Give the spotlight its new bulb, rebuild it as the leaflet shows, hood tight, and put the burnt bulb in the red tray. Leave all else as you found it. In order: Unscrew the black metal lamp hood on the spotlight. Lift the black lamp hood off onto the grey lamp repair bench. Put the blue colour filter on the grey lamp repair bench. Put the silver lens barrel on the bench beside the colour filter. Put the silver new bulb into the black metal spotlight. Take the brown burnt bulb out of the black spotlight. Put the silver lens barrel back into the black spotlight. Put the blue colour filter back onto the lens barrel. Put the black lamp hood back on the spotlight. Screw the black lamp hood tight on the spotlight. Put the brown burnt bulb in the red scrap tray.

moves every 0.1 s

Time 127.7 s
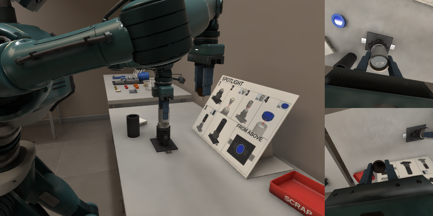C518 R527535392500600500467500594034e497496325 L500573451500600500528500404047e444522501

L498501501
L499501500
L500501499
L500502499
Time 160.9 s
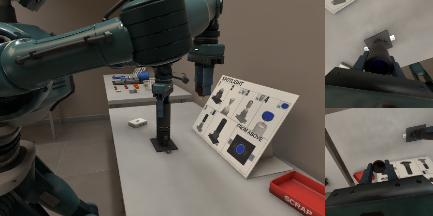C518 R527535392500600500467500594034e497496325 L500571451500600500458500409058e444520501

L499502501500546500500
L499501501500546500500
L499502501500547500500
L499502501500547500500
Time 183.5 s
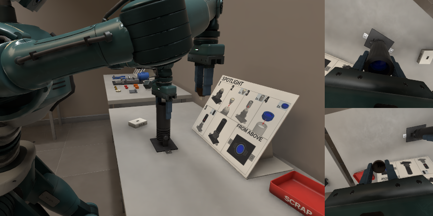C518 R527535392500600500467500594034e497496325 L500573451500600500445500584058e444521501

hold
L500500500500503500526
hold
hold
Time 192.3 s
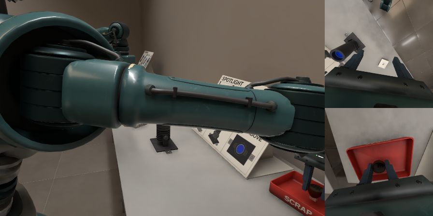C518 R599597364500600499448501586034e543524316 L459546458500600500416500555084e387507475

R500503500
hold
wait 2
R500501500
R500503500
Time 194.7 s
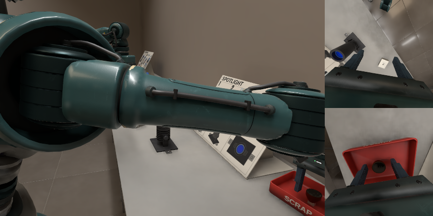C518 R598600364500600500449500586066e543526316 L459546458500600500416500555084e387507475

hold
R500500500
hold
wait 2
R500492500
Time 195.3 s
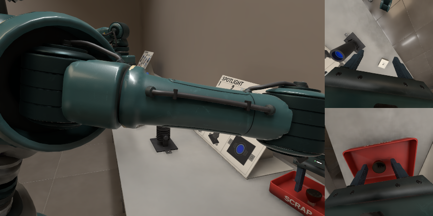C518 R598600364500600500449500586066e543526316 L459546458500600500416500555084e387507475

R500482499500501500500
R500475499
R499473500500501500500
R499470500501502500500
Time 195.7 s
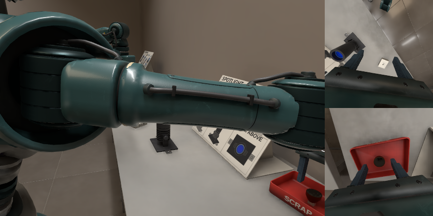C518 R598590364500600500450500587066e544522313 L459546458500600500416500555084e387507475

R499467498
R495466496500502501500
R490467496
R485468495500502500500
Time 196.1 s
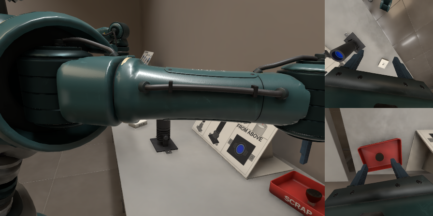C518 R596575362500600500452499588066e544516308 L459546458500600500416500555084e387507475

R482468493500502500500
R479470491500502500500
R478472491
R478474491500502501500
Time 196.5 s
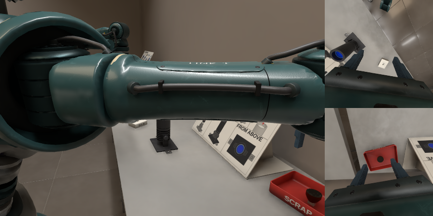C518 R587562359501600501454500589066e542511298 L459546458500600500416500555084e387507475

R478475492
R480477492500501501500
R482480492499501500500
R485483494499502500500
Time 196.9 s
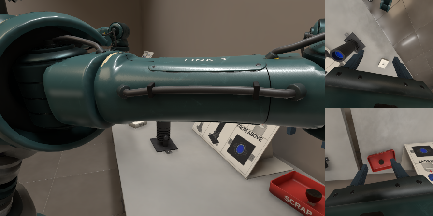C518 R578552355501600500457500590066e540509291 L459546458500600500416500555084e387507475

R488486495
R493492497
hold
hold
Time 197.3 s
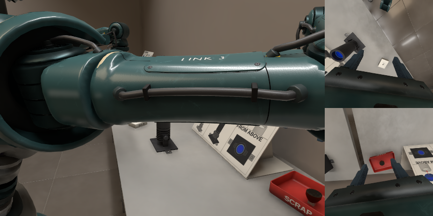C518 R575548354500600500458500591066e539508289 L459546458500600500416500555084e387507475

hold
hold
R500500500
hold
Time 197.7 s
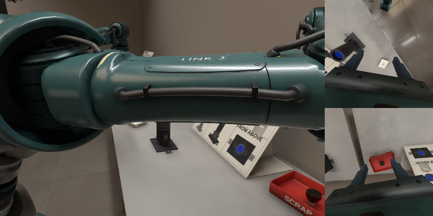C518 R575548354500600500458500591066e539508290 L459546458500600500416500555084e387507475

hold
hold
hold
hold
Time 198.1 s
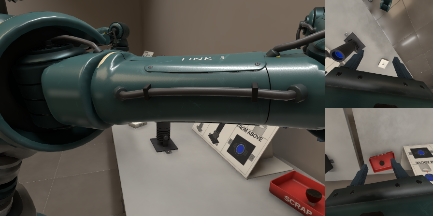C518 R575548354500600500458500591066e539508290 L459546458500600500416500555084e387507475

done
